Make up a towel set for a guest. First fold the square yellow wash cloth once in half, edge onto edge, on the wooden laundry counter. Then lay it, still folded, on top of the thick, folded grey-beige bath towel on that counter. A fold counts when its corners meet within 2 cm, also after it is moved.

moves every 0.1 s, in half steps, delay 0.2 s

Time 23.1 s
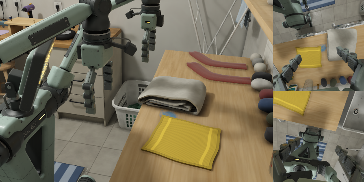C528 R477591406500600500477500403116e414560357 L512592492500600500523500597116e453569540

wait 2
L500500503
L501498507500498497500
L504496513500496494500
L503496517499496493500
L504496521497494492500e480502517
L506494525497494489500e475500520
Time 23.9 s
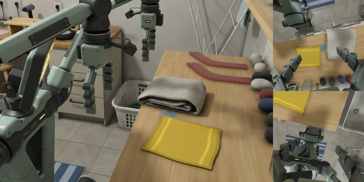C528 R477591406500600500477500403116e414560357 L513592493502600500522500598116e452569541

L506494531497492486500e475504523
L507494535499492484500e473506527
L509492540497492483500e470508530
L509490542496490482500e466510531
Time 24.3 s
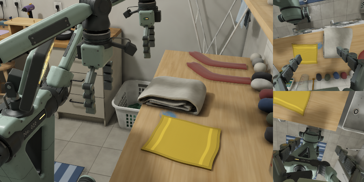C528 R477591406500600500477500403116e414560357 L514591499511599498517500599116e447570545

L507494547496490482500e465514533
L510494549496490479500e463518537
L509494551494490477500e462522538
L509494554494490477500e460526540
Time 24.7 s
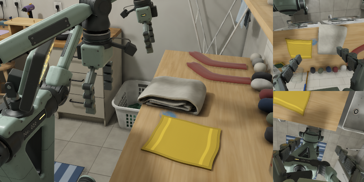C528 R477591406500600500477500403116e414560357 L516589508524597496510501600116e440573552

L510494555496490476500e462530541
L510496552494492475500e462536541
L511498551493492473500e463542540
L513498549493494473500e466546540
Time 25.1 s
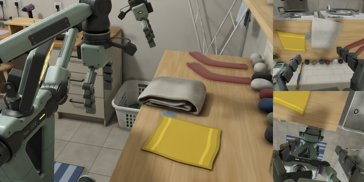C528 R477591406500600500477500403116e414560357 L518588520542591495502505600116e431578561

L513498544491496472500e469548540
L514500537491496472500e472554540
L516500530493498470500e479558535
L518498521491502469500e484562533
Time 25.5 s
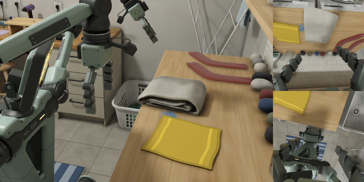C528 R477591406500600500477500403116e414560357 L521587531561579491500511599116e424589571

L518496510491504469500e492566531
L518492499493506467500e500566528
L520488486493508465500e504566524
L517484472493512465500e511566520
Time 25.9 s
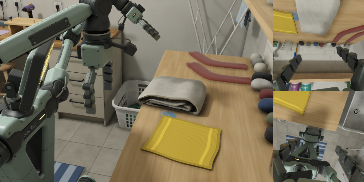C528 R477591406500600500477500403116e414560357 L524587536577562486504517598116e420603578

L511476458493514462500e521566516
L508466443494518460500e531562511
L506458429496522459500e542556506
L504450419497524455500e552556501
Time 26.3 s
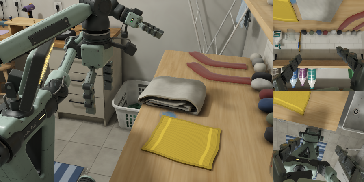C528 R477591406500600500477500403116e414560357 L528583530590537476518520596116e423618583

L508440409497526449500e564552496
L521432405501530442500e575544487
Re501498501 L540432412506528438500e579534480
L557446424508520438500e575524473
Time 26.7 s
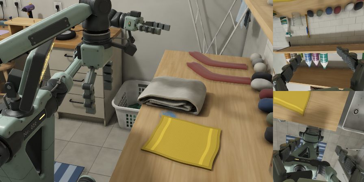C528 R477591406500600500477500403116e414560357 L529572512591504459541512591116e435630583

Re500500500 L568456426513516434500e578516470
Re499500501 L573482429516510439500e572510467
L566498428518504439500e569508465
L554510418521502439500e568504460
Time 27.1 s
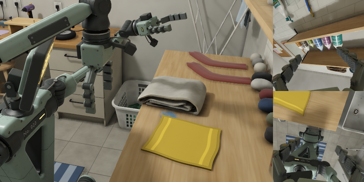C528 R477591406500600500477500403116e414560357 L540560494575468443555482582116e453636577

L537520407524500436500e566498459
Re500506503 L520526395525500432500e565494452
L497528384530500425500e564490445
L474530376532500417500e564478439
